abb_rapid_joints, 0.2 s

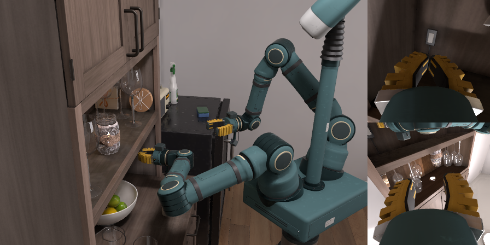R joints -46 50 -31 131 -62 -90 13, 406 151 290, 8 100 4, -100 8 0, 48. L joints 81 85 70 125 -17 -78 -86, 570 400 172, 85 52 -9, -52 85 0, 2. Torso joints 178. Camera -748 1125 970, 75 -53 -40, -58 -82 0
T_ROB_R: MoveAbsJ [-46.2,49.6,-30.8,130.7,-61.6,-90.3,13.1], vmax, fine, tool0;
T_ROB_R: g_MoveTo 47.5;
T_ROB_L: MoveAbsJ [81.1,84.6,70.0,124.8,-17.3,-78.0,-85.7], vmax, fine, tool0;
T_ROB_L: g_MoveTo 2.0;
Set_torso [178.2];

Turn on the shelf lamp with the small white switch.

T_ROB_R: MoveAbsJ [-46.2,49.7,-30.8,130.7,-61.5,-90.3,13.1], vmax, fine, tool0;
T_ROB_R: g_MoveTo 46.2;
T_ROB_L: MoveAbsJ [83.5,85.1,68.2,133.3,-19.4,-84.3,-87.1], vmax, fine, tool0;
T_ROB_L: g_MoveTo 42.0;
